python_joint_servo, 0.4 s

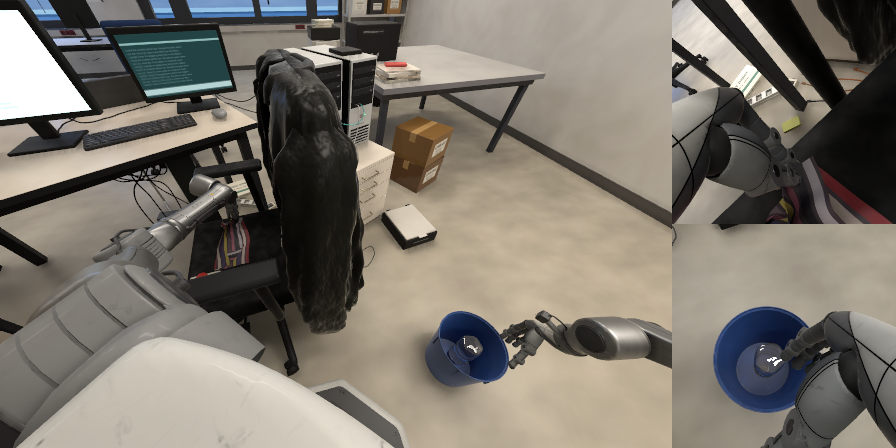R joints 63 62 -100 84 -90 35 -133, 540 -272 477, -44 27 -86, 88 -7 -47, 91, tips 10 -3 134, 25 105 136, 7 105 136, -11 105 132. L joints 6 60 -4 65 48 -51 27, 491 796 498, -9 -8 -99, -77 -63 12, 0, tips 17 -44 135, 25 -52 135, 7 -51 136, -11 -52 131. Torso joints 478. Camera 123 44 1178, 59 37 -72, 53 -85 0
right.servo_j([1.099, 1.077, -1.738, 1.469, -1.575, 0.606, -2.319])
right.gripper.move(0.091)
right.move_thumb(0.010, -0.003, 0.134)
right.move_index(0.025, 0.105, 0.136)
right.move_middle(0.007, 0.105, 0.136)
right.move_ring(-0.011, 0.105, 0.132)
left.servo_j([0.104, 1.041, -0.073, 1.130, 0.843, -0.899, 0.467])
left.gripper.move(0.000)
left.move_thumb(0.017, -0.044, 0.135)
left.move_index(0.025, -0.052, 0.135)
left.move_middle(0.007, -0.051, 0.136)
left.move_ring(-0.011, -0.052, 0.131)
torso.move(0.478)

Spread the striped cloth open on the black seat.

right.move_thumb(0.010, -0.002, 0.134)
right.move_ring(-0.011, 0.105, 0.131)
left.servo_j([0.111, 1.027, -0.063, 1.093, 0.788, -0.854, 0.511])
left.move_thumb(0.020, -0.065, 0.127)
left.move_index(0.022, -0.042, 0.131)
left.move_middle(0.006, -0.046, 0.133)
